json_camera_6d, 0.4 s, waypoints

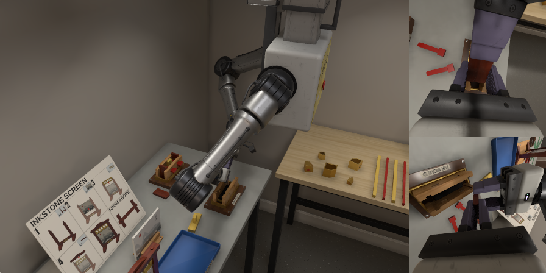R 89 124 1568, -30 94 -17, -31 -26 -92, 9. L 71 168 1554, 30 26 92, 90 23 -36, 38. Base. Camera 1114, 0 -85 -53
{"right": {"position": [0.089, 0.124, 1.568], "rotation": [0.904, 0.223, -0.365, -0.306, -0.258, -0.916], "gripper": 0.009}, "left": {"position": [0.071, 0.168, 1.554], "rotation": [0.303, -0.938, 0.166, 0.904, 0.228, -0.362], "gripper": 0.038}, "base": [0.000, 0.000, 0.000]}

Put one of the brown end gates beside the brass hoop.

{"right": {"position": [0.089, 0.124, 1.568], "rotation": [0.904, 0.223, -0.366, -0.307, -0.258, -0.916], "gripper": 0.000}, "left": {"position": [0.070, 0.168, 1.554], "rotation": [0.303, -0.938, 0.166, 0.904, 0.229, -0.361], "gripper": 0.055}, "base": [0.000, 0.000, 0.000]}
